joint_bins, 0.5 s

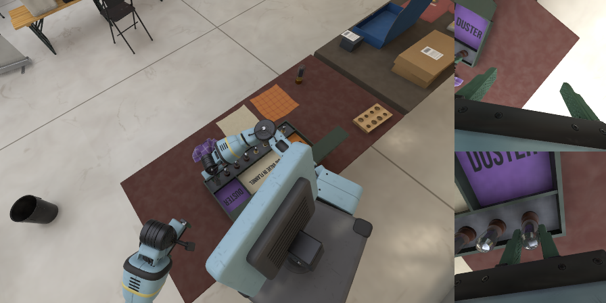R joints 102 29 -113 84 -88 67 -104, 515 -172 891, 0 0 -100, 35 94 0, 29. L joints 109 37 -65 109 104 -115 76, 397 170 1201, 0 0 -100, 0 100 0, 110. Torso joints 494. Base. Camera 149 88 2036, 31 -34 -89, -84 -54 -9

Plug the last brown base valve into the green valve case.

125 127 127 126 127 126 127 56 128 128 128 128 128 128 128 255 128 128 128 128
